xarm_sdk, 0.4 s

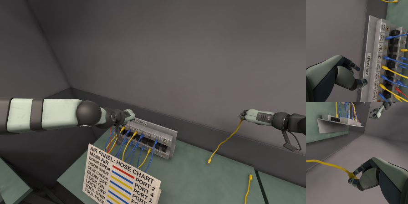R 553 -393 1241, 77 -14 -63, 25 96 10, 4, tips 13 26 104, 13 48 105, 6 38 53, -8 36 47. L 497 178 1201, 35 32 -88, -77 63 -7, 17, tips 12 -19 105, 13 -60 105, 5 -36 62, -8 -34 55. Base. Camera 141 8 1593, 81 9 -58, 11 -99 0
right.set_servo_cartesian([552.9, -393.1, 1241.0, 170.8, 50.7, 158.2])
right.set_gripper_position(42)
right.move_thumb(13.3, 26.4, 104.1)
right.move_index(13.4, 47.9, 105.0)
right.move_middle(5.8, 37.9, 52.9)
right.move_ring(-8.3, 35.9, 46.9)
left.set_servo_cartesian([497.4, 178.3, 1201.2, -175.2, 28.0, -127.1])
left.set_gripper_position(179)
left.move_thumb(12.5, -18.7, 104.7)
left.move_index(12.5, -60.1, 105.4)
left.move_middle(5.1, -36.4, 62.1)
left.move_ring(-8.3, -33.7, 55.1)
base.move(0.0, 0.0, 0.0)

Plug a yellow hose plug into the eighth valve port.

right.set_servo_cartesian([556.4, -398.3, 1285.9, 169.4, 54.0, 156.6])
right.set_gripper_position(0)
right.move_thumb(15.0, 37.3, 101.0)
right.move_index(15.1, 39.0, 102.1)
right.move_middle(5.8, 37.9, 52.8)
right.move_ring(-8.3, 35.9, 46.8)
left.set_servo_cartesian([497.2, 178.4, 1201.9, -175.1, 28.0, -127.0])
left.set_gripper_position(184)
left.move_thumb(12.2, -18.5, 104.8)
left.move_middle(5.0, -36.2, 62.8)
left.move_ring(-8.5, -33.8, 54.3)
base.move(0.1, -0.1, 0.0)
